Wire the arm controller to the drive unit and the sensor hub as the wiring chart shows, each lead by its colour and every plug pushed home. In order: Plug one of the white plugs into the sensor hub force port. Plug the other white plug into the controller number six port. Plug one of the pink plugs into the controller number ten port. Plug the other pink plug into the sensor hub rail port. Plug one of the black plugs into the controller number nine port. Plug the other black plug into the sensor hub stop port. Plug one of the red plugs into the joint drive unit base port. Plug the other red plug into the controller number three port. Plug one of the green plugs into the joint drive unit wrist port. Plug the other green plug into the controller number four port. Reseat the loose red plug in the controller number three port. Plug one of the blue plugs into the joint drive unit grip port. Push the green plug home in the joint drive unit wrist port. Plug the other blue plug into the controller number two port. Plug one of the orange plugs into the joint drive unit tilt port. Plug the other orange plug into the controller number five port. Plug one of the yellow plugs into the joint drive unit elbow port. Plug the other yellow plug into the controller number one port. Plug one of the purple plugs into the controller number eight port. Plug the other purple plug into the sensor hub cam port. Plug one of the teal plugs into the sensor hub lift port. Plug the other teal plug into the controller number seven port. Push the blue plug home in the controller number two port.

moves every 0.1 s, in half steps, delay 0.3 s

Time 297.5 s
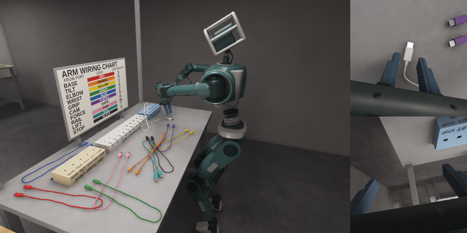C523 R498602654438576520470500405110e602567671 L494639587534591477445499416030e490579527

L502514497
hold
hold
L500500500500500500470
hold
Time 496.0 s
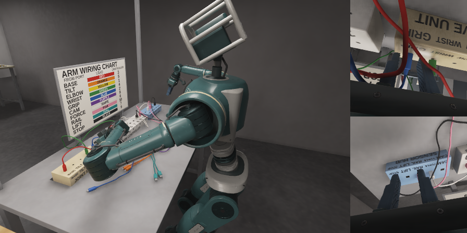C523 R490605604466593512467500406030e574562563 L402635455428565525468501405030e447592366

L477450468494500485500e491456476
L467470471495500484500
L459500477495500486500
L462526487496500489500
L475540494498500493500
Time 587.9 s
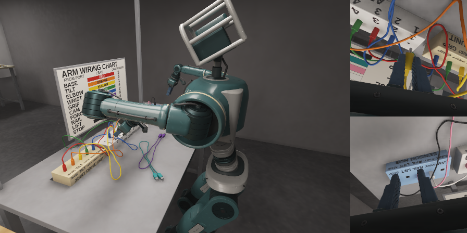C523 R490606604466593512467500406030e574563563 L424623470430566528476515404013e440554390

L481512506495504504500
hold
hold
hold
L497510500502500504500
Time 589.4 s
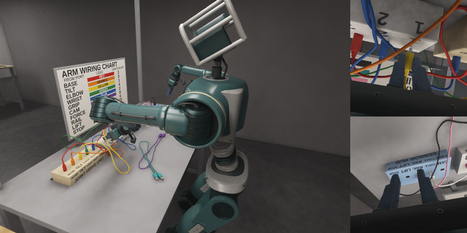C523 R490605604466593512467500406030e574563563 L408633476420554528468501405013e441562399

L500510500
L496508502
L493510502500500500500e501498508
Re500500500 L493512502e502502507
L496516502
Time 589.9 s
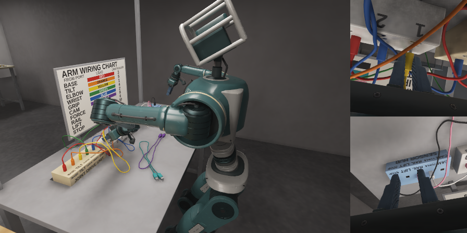C523 R490605604466593512467500406030e574563563 L406634477420554528468501405013e442563399

L497518500
L497522500
L496526502
L496522502
L496522502
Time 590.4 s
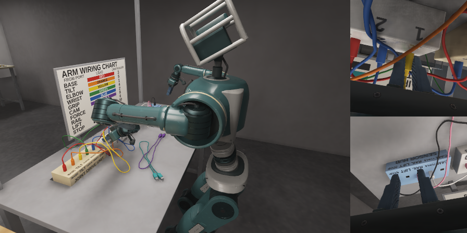C523 R490605604466593512467500406030e574562563 L406635477420553528468501405013e442564400

hold
hold
L497504500500500500500
hold
hold
hold
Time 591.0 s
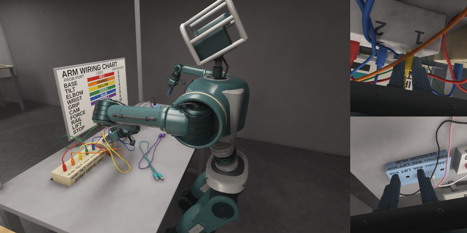C523 R490605604466593512467500406030e574563563 L406636477419552528468501405013e442565401

L500500500
hold
hold
hold
L500500500500500500517
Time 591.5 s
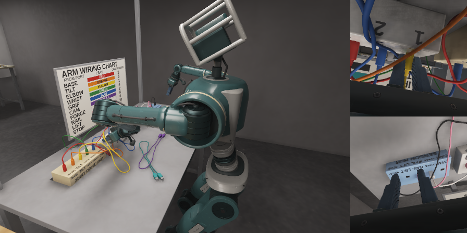C523 R490605604466593512467500406030e574563563 L406636477419552528468501405013e442565400

hold
hold
hold
R499502494501498498483 L503500500
R495506474506490495500 L512500497500502497500
R492510447512480491500 L523496492498502496500
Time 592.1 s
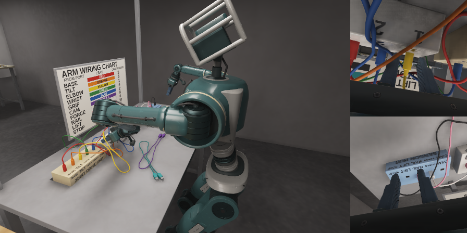C523 R490605604466593512467500406030e574563563 L406636476419552528468501405030e442565400

R493514422518470486500 L537480487498500496500
R492520407520462483500e506500499 L553462482e497470488
R488524392523454479500 L569446474499500494500e498456483
R484528381523450475500 L579436464499500492500e498448476
R485526376523448472500 L583428455496500489500e500444470
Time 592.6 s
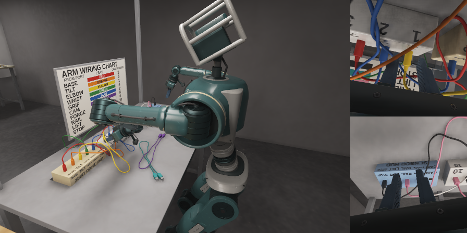C523 R488608592471594516484512402021e576562562 L413633475421554528467501405030e441563399

R486524375521448471500 L585426446494500485500e501440461
R487524376520448470500 L578426438493498482500e503442450
R486524375520450470500 L566428432493498482500e504448438
R486524375518450469500 L541442421493500482500e508454419
R485526376515448466500e376540483 L514458411493500482500e513462395
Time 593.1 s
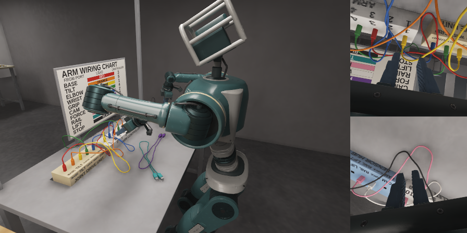C523 R484614560484595526533529410013e567567564 L434615463427562527467501406030e441550391

R482526377513448465500e365514474 L487476400493500482500e520480368
R481528379513450465500e356488463 L467488393493500482500e532498349
R483530382512452464500e357470451 L455496387494500481500e550510343
R485534392509456464500e368462440 L451496381494500481500e567520346
R490542416505462469500e395468440 L451496381493500482500e576530360
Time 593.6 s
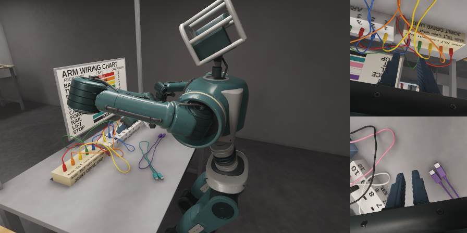C523 R480621527498593536577524441013e537578562 L439604441437574523467501406030e444539367

R494550441503470475500e425478450 L449496380493498482500e582536379
R498548466503478482500e453484463 L449496380493498482500e583542398
R500538483501486488500e471486476 L449494380493500482500e578544418
R500520493 L445494380493500482500e567538440
R500506497498498499500 L443494383493500482500
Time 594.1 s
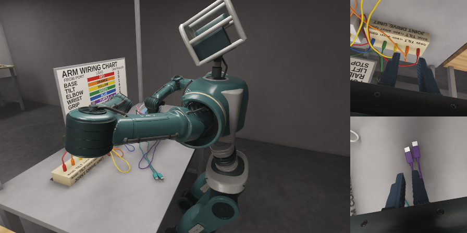C523 R477632505510589544596503473013e506570548 L425603410450585518468501405030e461545329

L449496390492500484500
R500500500 L457496403492502487500
L469498425496502489500
L479500447498500493500
L487500473
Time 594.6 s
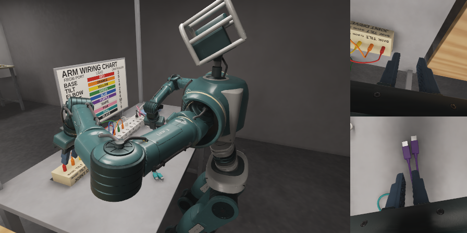C523 R477636503511589545597500477013e502568544 L412601380464592514468501405030e477555313

hold
hold
hold
R501520506e498496499
R499542512e497496498 L500502500498500499500
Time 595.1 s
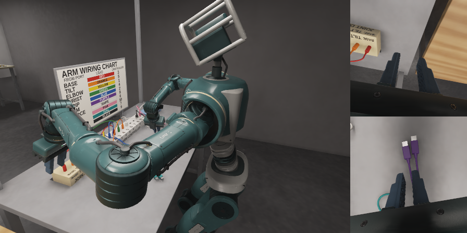C523 R477636503511589545597500477013e503569544 L408601370468594513467501406030e479557312

R498556516500502500500e496508495
R498558516 L500500500
R500548513
R501530508
R502514504
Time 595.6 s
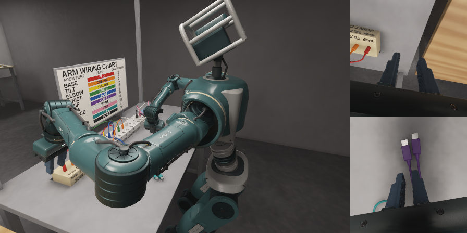C523 R477645506511589545597500476013e502569544 L408601370469594512467501406030e479556312

hold
hold
R500500500500500500487
hold
hold
hold
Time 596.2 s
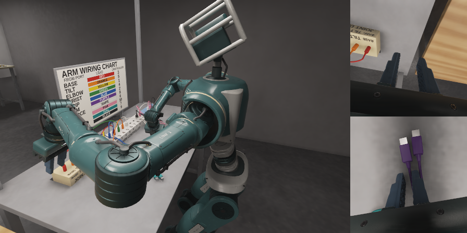C523 R477650507511589545597500476013e503572544 L408601370469594512467501406030e479557312

hold
hold
R493498512500496500500
R487494528501490498500
R479494542503486500500
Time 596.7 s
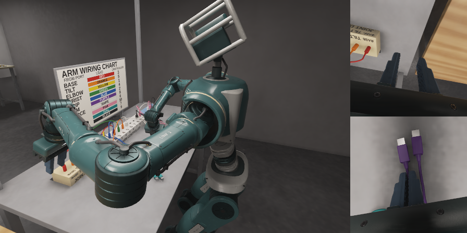C523 R477650507511589545597500476003e503572544 L408601370469594512467501406030e479557312

R475498547504484501500
R477502541504486501500
R483504530503490500500
R491502516
hold
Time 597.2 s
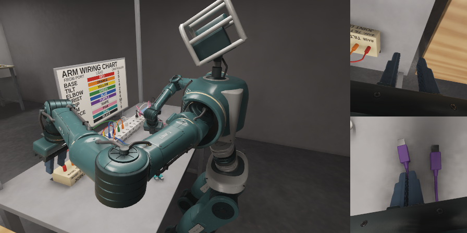C523 R473649516507588547599500487003e505570547 L408601370469594512467501406030e479557312

hold
hold
R500500500500498500527
hold
R500500500500500500500
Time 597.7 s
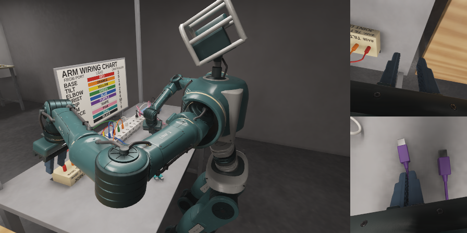C523 R471650519505587548599500490003e507569548 L408601370469594512467501406030e479557312

hold
hold
R500500500
hold
hold
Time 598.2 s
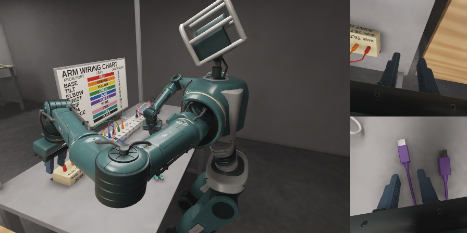C523 R471650519505587548600500490030e507569548 L408601370469594512467501406030e479557312

R500498513503500500500
R502496524506498502500
R504496535
R504498538503500500500
R502500534503500500500
R503502527
R504502515
hold
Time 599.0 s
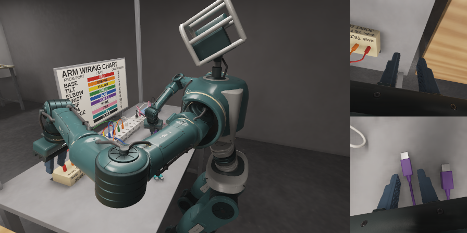C523 R472649525504586551600500491030e510568551 L408601370469594512467501406030e479557312

hold
R498500499500500500470
hold
R500500500
hold
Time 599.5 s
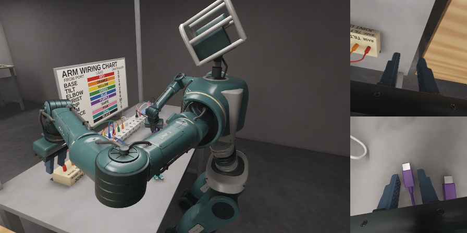C523 R472649529504586552600501491030e512568552 L408601370469594512467501406030e479557312

hold
hold
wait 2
R500484497499502502500
R499468494498504506500e503480502
R499452492499508512500
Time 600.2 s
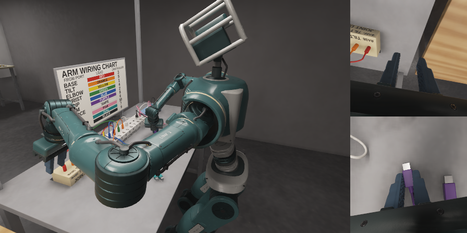C523 R472649529504586552600501491015e512568552 L408601370469594512467501406030e479557312

R502442491497514518500
R506436495496522529500
R510436497492532541500
R513440500487540550500
R512442501484544555500
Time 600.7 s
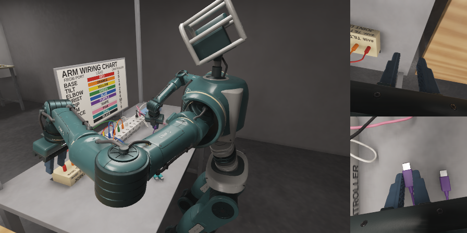C523 R472640527500587550599508485015e515563554 L408601370469594512467501406030e479556312

R505450504480546557500
R494460505477546558500
R476474512473546557500
R460484517470546557500
R447494521467544555500e538510509
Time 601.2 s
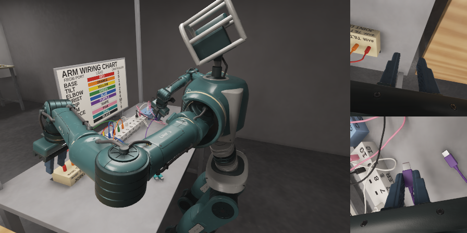C523 R474623527474587543570547446015e531560561 L408601370469594512467501406030e479556312

R442500522465544554500
R436502522461542553500
R433504523456540552500
R432508524456536549500
R429512525458532546500
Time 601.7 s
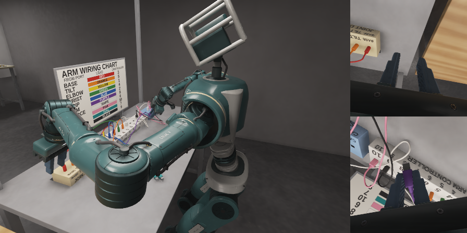C523 R462620532448578535514548414015e543563564 L408601370469594512467501406030e479557312

R428518526464526538500
R432524524469520529500
R445522521477514521500e481516496
R461518516485508514500e479508495
R477510508492504507500e491504498
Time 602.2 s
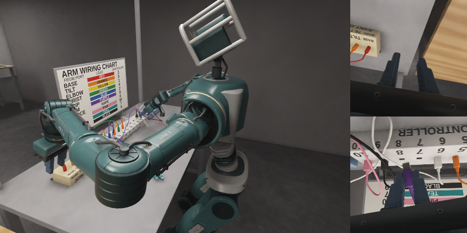C523 R444623540429564528474512404015e545570564 L408601370469594512467501406030e479557312

hold
hold
hold
hold
R489510494502500504500
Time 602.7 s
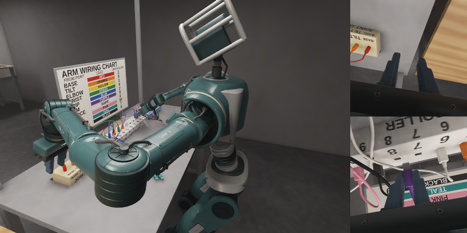C523 R437627543425561526468500405015e541572563 L407601370469594512467501406030e479556312

R479520492504500511500
R472524494505500514500
R473522503503500512500
R480514513502500507500
R491508518502500504500
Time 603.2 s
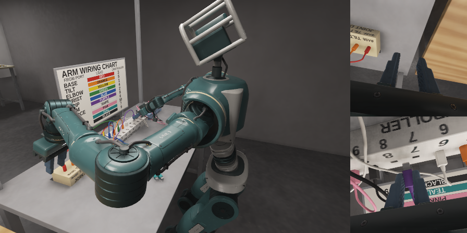C523 R434629541422557527468501405015e539574563 L408601370469594512467501406030e479556312

R499502522
R505500524
R508498523
R507500520
R506500515
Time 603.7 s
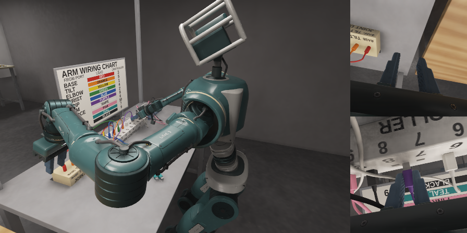C523 R431632545419552528468501405015e538578562 L408601370469594512467501406030e479556312

R504502508
R502506504
R500508503
R496510502
R493512502
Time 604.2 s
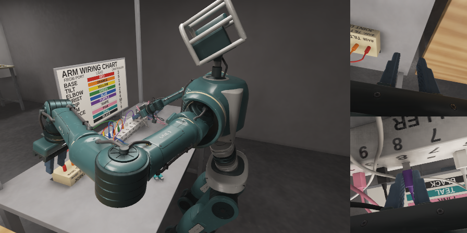C523 R433632549419552528468500405015e541577562 L408601370469594512467501406030e479556312

R496512502
R499514502
R502518501
R502524501
R500528503
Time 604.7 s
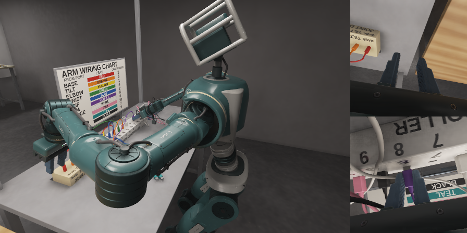C523 R432634549419552528468501405015e540578562 L408601370468594512467501406030e479556312

R500528503
hold
hold
R499504502500500500500
hold
hold
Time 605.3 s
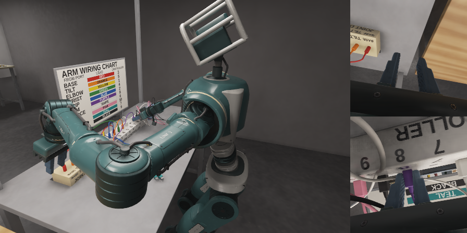C523 R432635549418550528468501405015e540580562 L408601370468594512467501406030e479556312

hold
R500500500
hold
hold
hold
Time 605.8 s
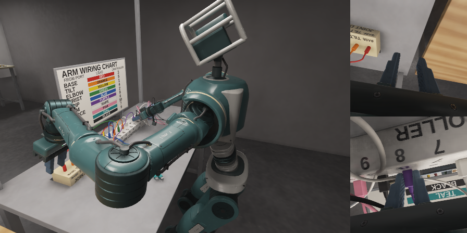C523 R432635549418550528468501405015e541580562 L408601370469594512467501406030e479556312

R500500500500500500515
hold
hold
hold
hold
R508502499500500497500
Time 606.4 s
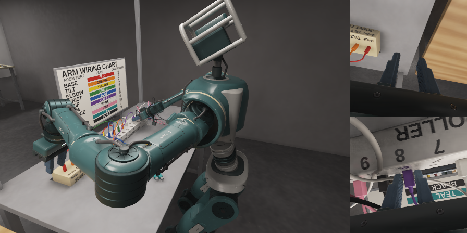C523 R432635549418550528468501405022e541580562 L408601370469594512467501406030e479556312

R519500494499500494500
R534488491502500494500
R546472485506498492500
R561460478514494481500
R574458470522490467500
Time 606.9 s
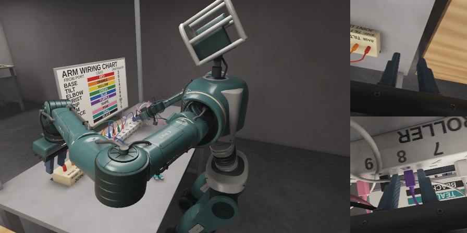C523 R435635548420552528468501405030e542579562 L408601370469594512467501406030e479556312

R579466464527484453500
R574482460533478442500
R564494458535472436500e463470500
R558500456532470434500
R559502454528468431500
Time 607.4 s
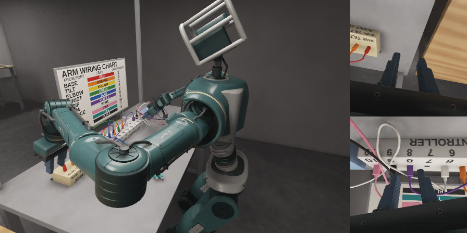C523 R453626541433567532480525405030e549571564 L408601370469594512467501406030e479556312

R559502454526466432500
R558500456521464431500
R557500457517464430500
R557502457512464430500
R555506456510464430500e425488470
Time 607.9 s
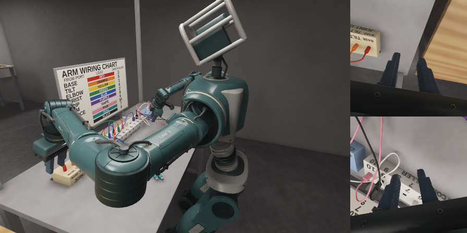C523 R468626529470588538529546416030e536565563 L408601370469594512467501406030e479556312

R549516464504466434500e429484465
R542530477502470440500e439490468
R533536489499476452500e455496474
R522538497497484463500e467498481
R511524498497490478500e478494486 Le502498501
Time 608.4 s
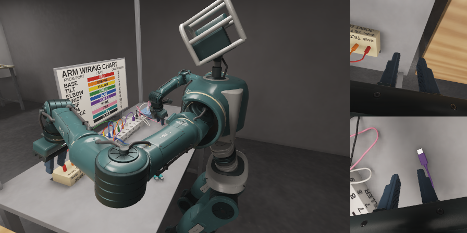C523 R482629519513590543575519437030e518562556 L407601370469594512467501406030e479556312

R504512501e490496493
R500502500
hold
hold
R500514503
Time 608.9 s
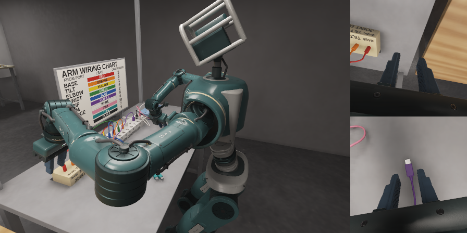C523 R486635518529585544584499446030e510561551 L408601370469594512467501406030e479556312

R504534511
R507550518502500501500
R509560519
R509554514
R507538510
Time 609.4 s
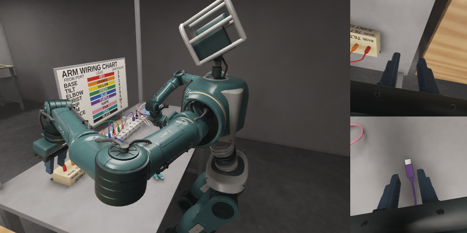C523 R487640519528585544584500446030e511562551 L408601370469594512467501406030e479556312

R504520505
hold
hold
R500500500500500500470
hold
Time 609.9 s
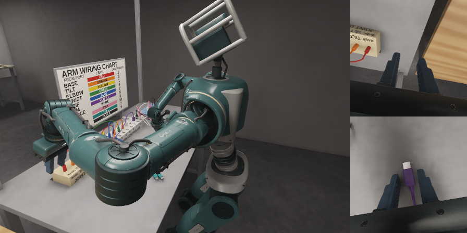C523 R488650522528585544584500446030e512568552 L408601370469594512467501406030e479556312

hold
hold
hold
hold
hold
hold
